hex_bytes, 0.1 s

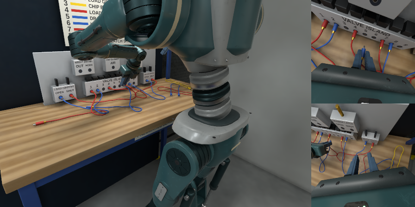R 52 109 1097, -52 82 22, 37 -1 93, 26. L -172 266 948, -44 83 35, 65 3 76, 11. Base. Camera 345, 1 38 93, 100 -3 0

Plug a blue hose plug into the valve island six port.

800800800800800800C4081984D8777BF800858FF7800800800
